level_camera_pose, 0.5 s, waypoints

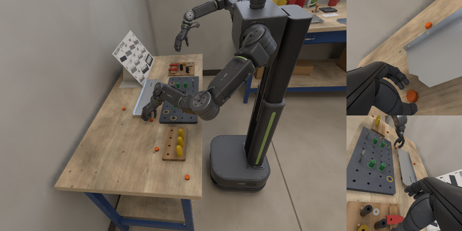R 9 557 1294, 0 100 0, -66 0 -75, 81, tips 13 -10 103, 18 89 104, 3 90 105, -11 90 102, -24 88 86. L -211 718 770, 1 100 0, 97 0 22, 35, tips 12 -16 105, 20 -64 105, 5 -63 105, -8 -34 56, -18 -33 50. Base. Camera 1593, -8 68 73, 99 11 0
R502639573500600500434500425081t500500500i500500500m500500500r500500500l500500500 L447679443501600500597500522035t500500500i500500500m500500500r500500500l500500500 B500500500

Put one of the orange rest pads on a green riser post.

L448683443500600500597500523035t501500500r500500499
